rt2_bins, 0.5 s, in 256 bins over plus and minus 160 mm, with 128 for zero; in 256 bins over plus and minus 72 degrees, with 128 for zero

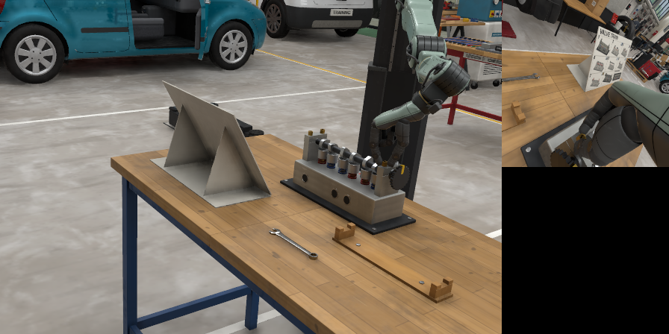R 796 -27 1047, 1 0 -100, -21 -98 0, 2, tips 19 41 149, 22 71 150, 8 54 76, -13 52 67. Base. Camera 2314 -58 1549, -92 -20 -35, -23 97 7

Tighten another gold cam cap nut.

0 128 128 128 128 128 128 231 128 123 127 127 132 128 128 128 134 128 127 133 128 128 128
